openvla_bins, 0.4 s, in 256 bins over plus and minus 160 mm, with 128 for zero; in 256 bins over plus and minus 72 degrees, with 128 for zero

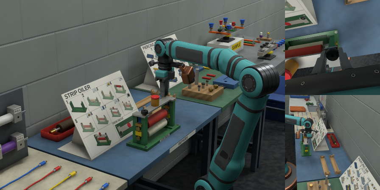R 105 -10 2180, 0 94 34, 49 -29 82, 31. Base. Camera 1724, 0 -94 -34

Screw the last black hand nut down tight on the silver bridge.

128 128 128 128 132 129 100 128 128 128
